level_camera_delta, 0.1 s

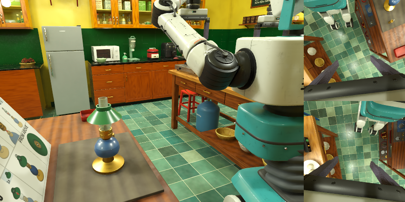R 549 82 960, 0 100 0, -99 0 -12, 128. L 190 47 1002, 0 100 0, -99 0 -13, 128. Base. Camera 435, 0 31 95, 100 1 0

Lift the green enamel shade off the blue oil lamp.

R499500501500500500500 L500500500500500500500 B502500514
